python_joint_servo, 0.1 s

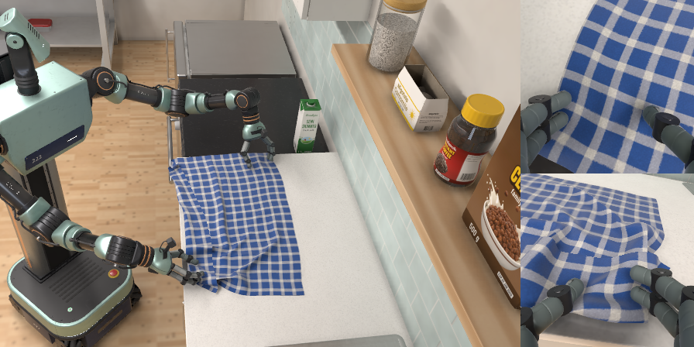R joints 40 -11 75 30 -68 36, 735 -4 929, 61 63 -49, 78 -61 18, 45, tips 0 -32 145, 12 30 146, -12 31 147. L joints 33 51 82 60 -93 64, 591 513 931, 43 -15 -89, -37 -93 -2, 72, tips 0 44 145, 12 -43 147, -12 -47 147. Torso joints 612. Camera 1348 -702 2194, -38 62 -68, 80 59 9
right.servo_j([0.691, -0.200, 1.310, 0.528, -1.184, 0.633])
right.gripper.move(0.045)
right.move_thumb(0.000, -0.032, 0.145)
right.move_index(0.012, 0.030, 0.146)
right.move_middle(-0.012, 0.031, 0.147)
left.servo_j([0.581, 0.899, 1.428, 1.039, -1.627, 1.114])
left.gripper.move(0.072)
left.move_thumb(0.000, 0.044, 0.145)
left.move_index(0.012, -0.043, 0.147)
left.move_middle(-0.012, -0.047, 0.147)
torso.move(0.612)

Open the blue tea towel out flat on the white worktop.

right.servo_j([0.693, -0.199, 1.305, 0.530, -1.183, 0.632])
right.gripper.move(0.046)
right.move_thumb(0.000, -0.032, 0.146)
right.move_middle(-0.012, 0.030, 0.147)
left.servo_j([0.559, 0.902, 1.459, 1.053, -1.625, 1.140])
left.gripper.move(0.070)
left.move_middle(-0.012, -0.042, 0.147)
